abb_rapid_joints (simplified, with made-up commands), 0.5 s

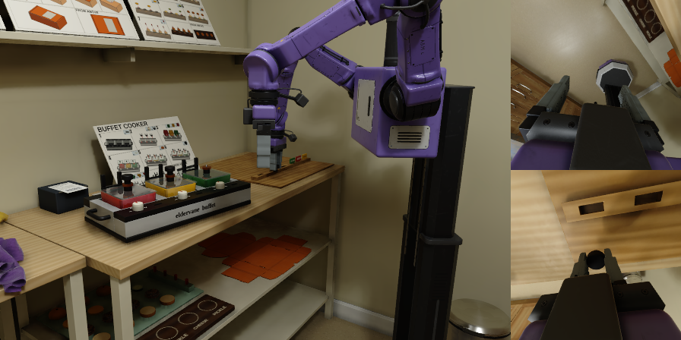R joints 127 -4 -33 118 74 -37 -38, 378 -421 72, 0 0 -100, -53 -85 0, 32. L joints 168 34 2 114 -21 -70 36, 441 341 271, 0 0 -100, 0 -100 0, 94. Torso joints 846. Base. Camera 455 1291 472, 0 -97 -24, -100 -1 1
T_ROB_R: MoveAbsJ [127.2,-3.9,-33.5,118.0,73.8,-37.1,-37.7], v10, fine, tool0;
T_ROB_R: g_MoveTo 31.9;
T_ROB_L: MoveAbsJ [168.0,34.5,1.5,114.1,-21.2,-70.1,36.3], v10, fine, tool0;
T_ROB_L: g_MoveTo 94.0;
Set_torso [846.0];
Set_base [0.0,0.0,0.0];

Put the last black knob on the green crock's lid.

T_ROB_R: MoveAbsJ [131.8,-11.5,-26.7,106.4,57.0,-46.7,-63.5], v300, fine, tool0;
T_ROB_R: g_MoveTo 22.0;
T_ROB_L: MoveAbsJ [168.0,34.5,1.6,114.1,-21.0,-70.2,36.3], v10, fine, tool0;
